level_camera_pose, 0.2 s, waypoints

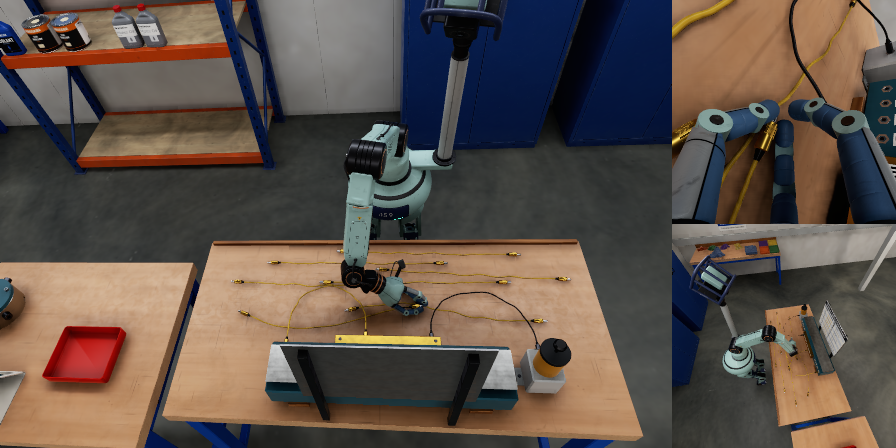R 145 1291 691, 82 55 -18, 8 -42 -90, 10, tips 0 -14 147, 11 7 147, -11 7 147. Base. Camera 1310, -8 78 62, 100 10 0
R536823423582555482508458410010t500500500i500500500m500500500 B500500500

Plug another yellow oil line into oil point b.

R536824423582555482508458410011m499500500
